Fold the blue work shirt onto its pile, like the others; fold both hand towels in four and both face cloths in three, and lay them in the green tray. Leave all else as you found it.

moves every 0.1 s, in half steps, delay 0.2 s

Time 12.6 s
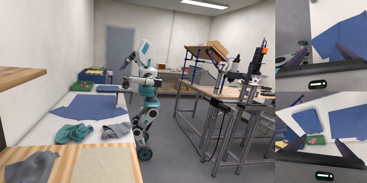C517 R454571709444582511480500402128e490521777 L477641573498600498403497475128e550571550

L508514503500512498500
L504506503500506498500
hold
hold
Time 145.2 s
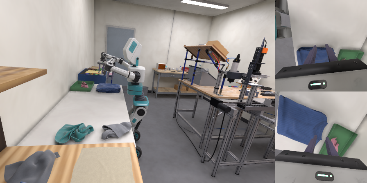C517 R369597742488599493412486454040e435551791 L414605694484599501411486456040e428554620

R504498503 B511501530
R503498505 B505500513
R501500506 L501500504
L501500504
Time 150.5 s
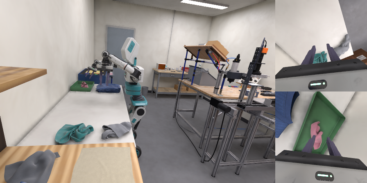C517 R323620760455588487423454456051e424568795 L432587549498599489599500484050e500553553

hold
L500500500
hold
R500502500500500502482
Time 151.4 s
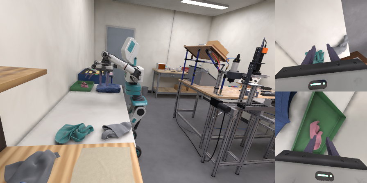C517 R321624760454588488423454455033e423569794 L432587547499599487599500489050e500553553

R486540496504498501500
R485538494504498503500
R484538496504500503500
R482538497
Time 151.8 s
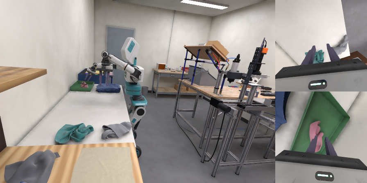C517 R318633759454588490424455453033e421573791 L432587547499599487599500489050e500553553

R482540495
R482538495
R482534495
R486526498
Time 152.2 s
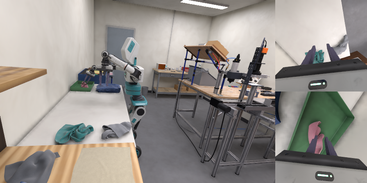C517 R315642758453588491424455453033e418576787 L432587547499599487599500489050e500553553

R490518499
R494508499
hold
hold
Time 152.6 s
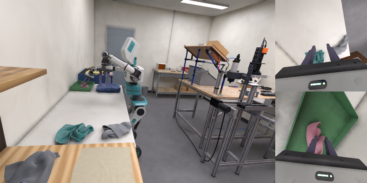C517 R312647757453588491424455453033e416579784 L432587547499599487599500489050e500553553

hold
R502500502500500500468
hold
hold
hold
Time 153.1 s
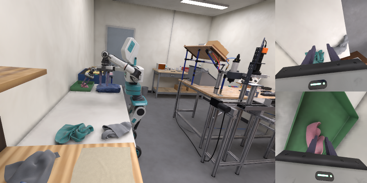C517 R312647758453588491424455453033e416579784 L432587547499599487599500489050e500553553

hold
hold
hold
hold
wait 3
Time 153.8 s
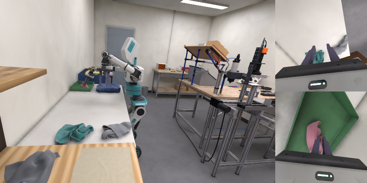C517 R312647758453588491424455453003e416579784 L432587547499599487599500489050e500553553

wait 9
R500480502
R503458505502500502500
R505436505
R505424505499500504500
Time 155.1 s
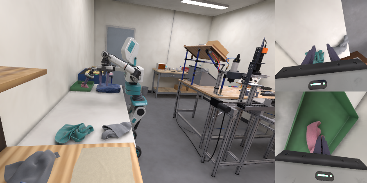C517 R312644758452588491425454453003e417577785 L432587547499599487599500489050e500553553

R508420503
R510420503500498502500
R508420503499498504500e509460509
R508420501e513462508
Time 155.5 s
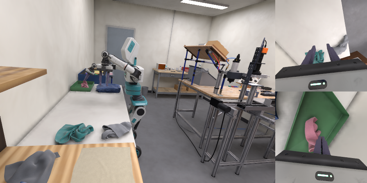C517 R314627759450586491426453452003e419570789 L432587547499599487599500489050e500553553

R510420503499500504500
R510420501499500504500
R508420501499500506500
R508420499499500508500
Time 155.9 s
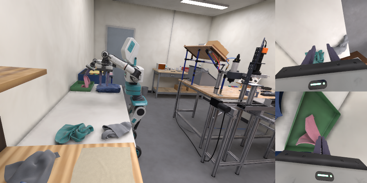C517 R316609760448585491428450452003e422563791 L432587547499599487599500489050e500553553

R508420497499500508500
R509418495499500510500
R509418495499500510500
R509418495499500508500
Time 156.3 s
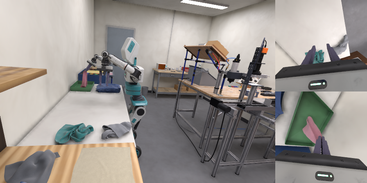C517 R317591759443581490431446452003e424557792 L432587547499599487599500489050e500553553

R509418493499500508500
R509418491499500510500
R509418491498500512500
R512418490498500512500
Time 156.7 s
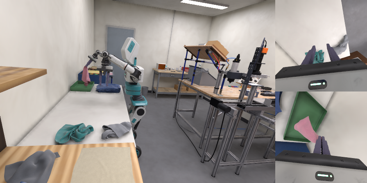C517 R320573758437577489435441453003e426551791 L432587547499599487599500489050e500553553

R512420486496500512500
R513424480496498512500
R514434462497496510500e508472489
R514444443497494510500
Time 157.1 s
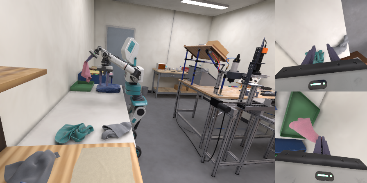C517 R322555755431571487440434454003e428546790 L432587547499599487599500489050e500553553

R514454431497494508500
R513462427497494506500
R513470425497496506500
R511474423497496506500
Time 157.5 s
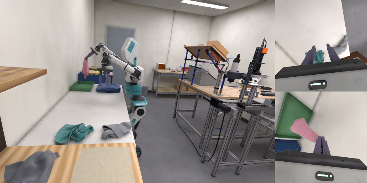C517 R326543742428567483446430454003e427541785 L432587547499599487599500489050e500553553

R510478421495494505500
R510482421495494505500
R510488421497494506500
R510492421497494506500
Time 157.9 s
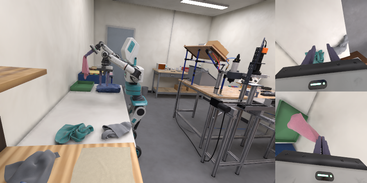C517 R328537725426563479451426454003e425538779 L432587547499599487599500489050e500553553

R508496420495492505500
R508498418495492505500
R506498416495492503500e491490464
R506498414493492503500e491490462
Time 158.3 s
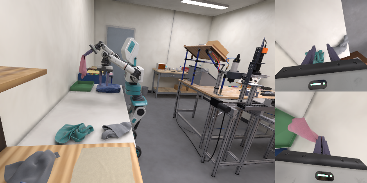C517 R330536707425560473455424453003e423536772 L432587547499599487599500489050e500553553

R508500416493490505500
R505502422495492505500
R503500438497494504500
R504498456498496502500
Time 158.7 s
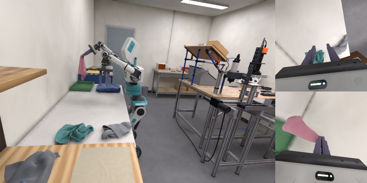C517 R332536689425557466461421454003e421535764 L432587547499599487599500489050e500553553

R503498478498496502500
hold
hold
hold
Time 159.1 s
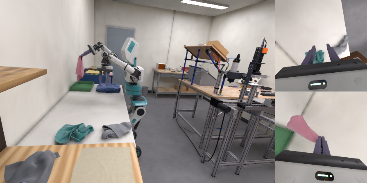C517 R333536680425556463463419454003e420535761 L432587547499599487599500489050e500553553

hold
hold
hold
hold
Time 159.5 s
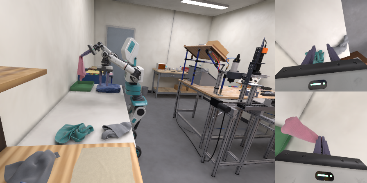C517 R333536681425555463463419454003e420535761 L432587547499599487599500489050e500553553

hold
hold
hold
hold
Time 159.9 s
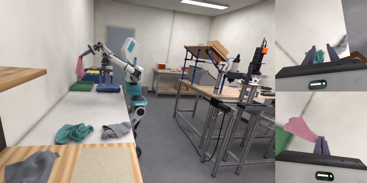C517 R333536681425556463463419454003e420535761 L432587547499599487599500489050e500553553

hold
hold
hold
hold
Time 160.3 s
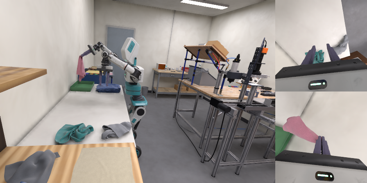C517 R333536681425556463463419454003e420535761 L432587547499599487599500489050e500553553

hold
hold
hold
hold
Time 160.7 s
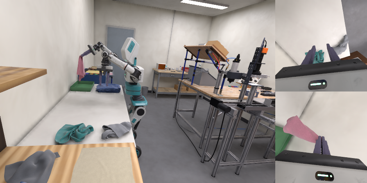C517 R333536681425556463463419454003e420535761 L432587547499599487599500489050e500553553

hold
hold
hold
hold
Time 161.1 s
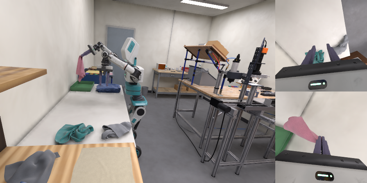C517 R333536681425556463463419454003e420535761 L432587547499599487599500489050e500553553

hold
hold
hold
hold
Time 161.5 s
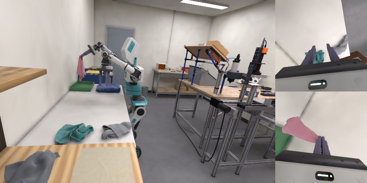C517 R333536681425556463463419454003e420535761 L432587547499599487599500489050e500553553

hold
hold
hold
hold
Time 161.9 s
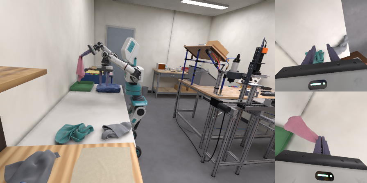C517 R333536681425556463463419454003e420535761 L432587547499599487599500489050e500553553

hold
hold
hold
hold
